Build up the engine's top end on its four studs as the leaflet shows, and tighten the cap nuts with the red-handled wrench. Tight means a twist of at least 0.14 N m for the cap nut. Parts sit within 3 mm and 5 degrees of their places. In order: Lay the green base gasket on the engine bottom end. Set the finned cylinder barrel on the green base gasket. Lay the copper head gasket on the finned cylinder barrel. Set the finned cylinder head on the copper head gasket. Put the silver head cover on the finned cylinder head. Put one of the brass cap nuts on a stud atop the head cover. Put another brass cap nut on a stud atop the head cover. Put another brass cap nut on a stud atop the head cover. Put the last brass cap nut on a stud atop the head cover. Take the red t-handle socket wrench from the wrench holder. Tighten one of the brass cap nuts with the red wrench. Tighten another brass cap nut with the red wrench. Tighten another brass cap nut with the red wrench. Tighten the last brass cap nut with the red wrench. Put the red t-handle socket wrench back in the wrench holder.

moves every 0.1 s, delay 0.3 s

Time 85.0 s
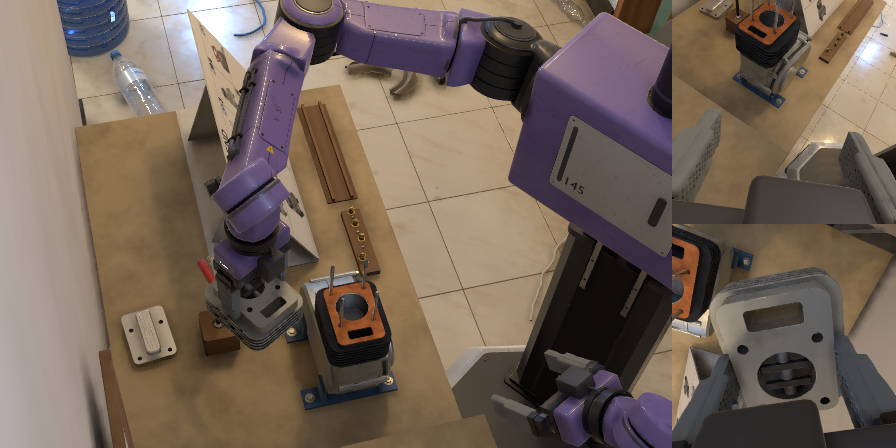C553 R488806449498600499427498431074e502759532 L576810417448560561576500565094e689765379

R545489519500518500500
R546492520500516500500
R546496520500515500500e502508516
R544501517500514500500
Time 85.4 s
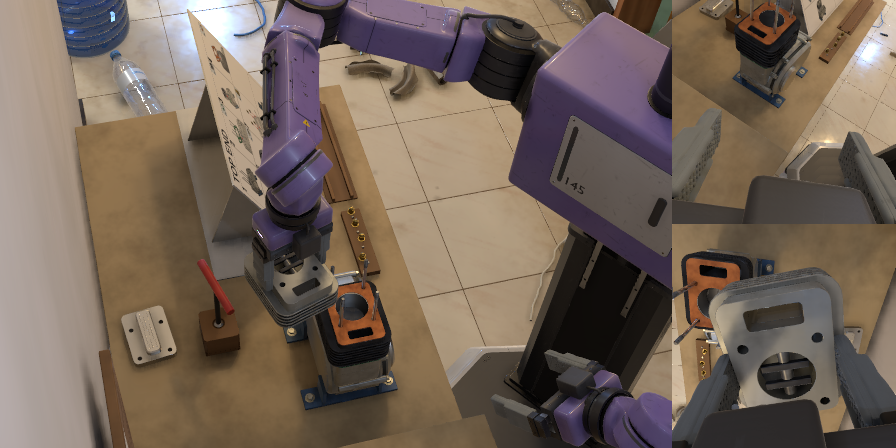C553 R501801455497600500414497449074e503758538 L576810417448560561576500565094e689765379

R540507514500512500500
R532513509501510500500
R523516506501508499500
R514515503
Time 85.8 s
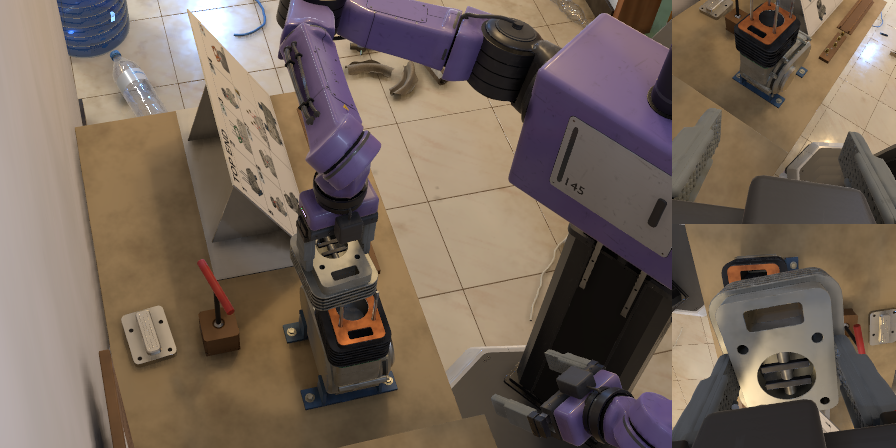C553 R516802462497600500407497464074e503761543 L576810417448560561576500565094e689765379

R508510502501503500500
R504504502
R503500501500501500500
R502497501
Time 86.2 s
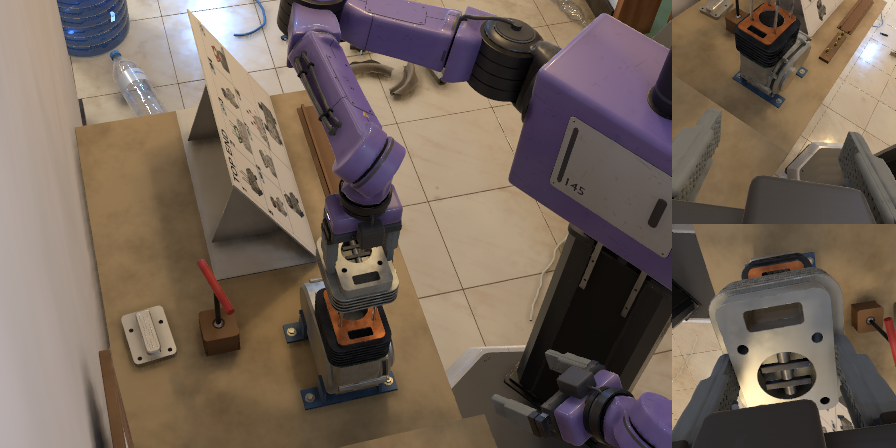C553 R521808463498600501404498471074e503764544 L576810417448560561576500565094e689765379

hold
hold
hold
R501496500
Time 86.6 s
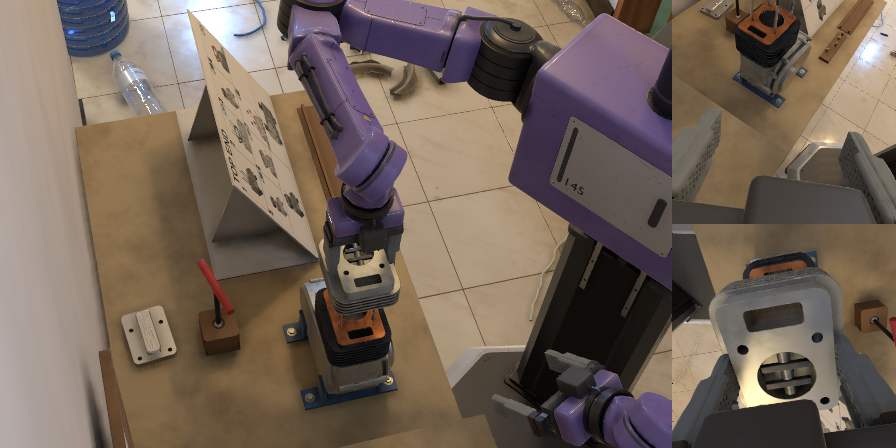C553 R522809464498600501404498472074e503764544 L576810417448560561576500565094e689765379

hold
R502496500
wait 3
R501498500
R501500501500500501500
R501502501
R501502502
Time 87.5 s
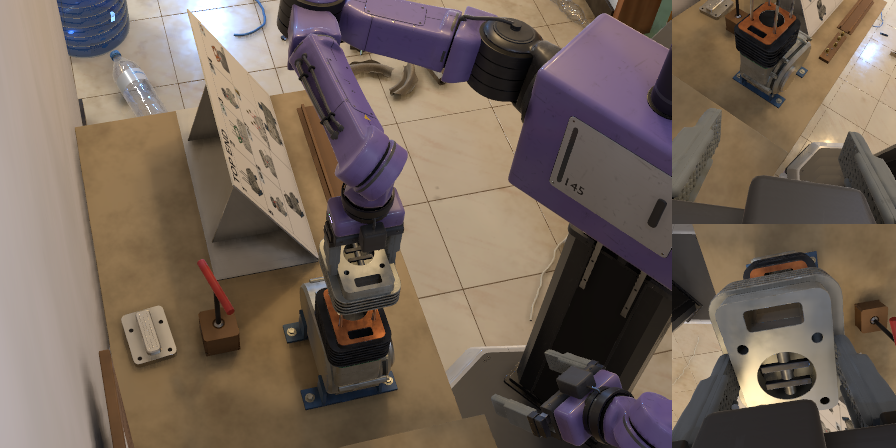C553 R522809463498600501404498472074e503764544 L576810417448560561576500565094e689765379

R501501502
hold
R501498501
hold
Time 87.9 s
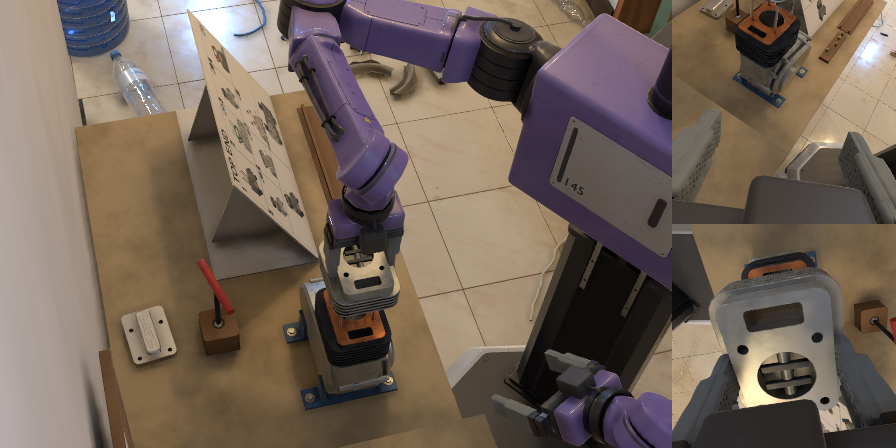C553 R522811464497600501404497472074e503765544 L576810417448560561576500565094e689765379

hold
hold
R500496499
R499496499
hold
